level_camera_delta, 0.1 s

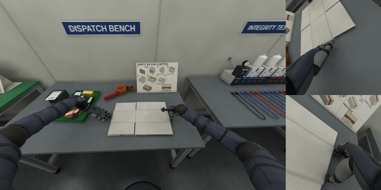R 221 635 470, 0 100 0, 7 0 100, 68, tips 15 5 124, 21 88 125, 4 88 126, -12 89 122, -27 91 109. L -361 639 431, -20 98 -5, -96 -20 -21, 28, tips 55 -104 74, 26 -141 101, 5 -154 101, -18 -145 97, -39 -121 88. Base. Head 0 41. Camera 1410, 0 66 75, 100 0 0

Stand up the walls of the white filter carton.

R485497499500500500499t501501499i500500500m500500500r500500500l500500500 L500501500500500500499t500500500i500501500m500500501r500501500l499498497 B500500500
